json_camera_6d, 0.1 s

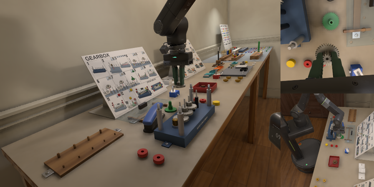R 165 -49 735, 12 95 28, -77 -9 63, 16. Base. Camera 287, -12 -95 -28
{"arm": {"position": [0.165, -0.049, 0.735], "rotation": [-0.623, 0.292, -0.725, -0.772, -0.085, 0.629], "gripper": 0.016}, "base": [0.000, 0.000, 0.000]}

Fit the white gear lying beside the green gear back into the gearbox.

{"arm": {"position": [0.165, -0.071, 0.696], "rotation": [-0.624, 0.291, -0.725, -0.772, -0.083, 0.631], "gripper": 0.008}, "base": [0.000, 0.000, 0.000]}
